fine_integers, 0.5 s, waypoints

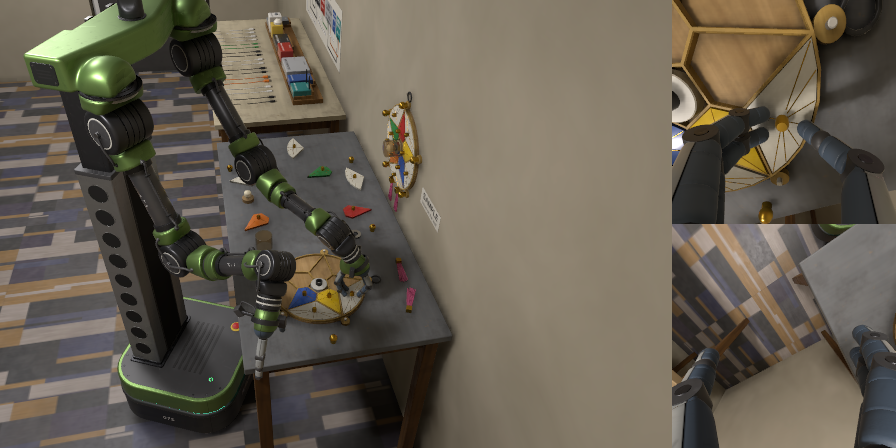R 520 -451 972, 0 0 -100, 0 100 0, 126, tips 0 -75 146, 12 74 147, -12 74 147. L 663 -79 837, 0 0 -100, 100 -3 0, 27, tips 0 22 146, 12 -22 146, -12 -22 146. Base. Camera 839 -1263 2110, -15 75 -64, 97 23 4
52028,-45064,97214,-71,-31371,-32,12610,0,-7490,14557,1152,7367,14672,-1151,7368,14672,66323,-7856,83680,-22519,-21888,-16,2677,0,2195,14560,1152,-2195,14632,-1151,-2189,14612,0,0,0

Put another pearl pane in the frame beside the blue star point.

52035,-45065,97211,-70,-31371,-5,12610,0,-7483,14560,1152,7360,14675,-1152,7360,14675,66067,-6912,86757,-22368,-22027,-23,2658,0,2241,14519,1152,-2153,14626,-1151,-2082,14630,7,4,1
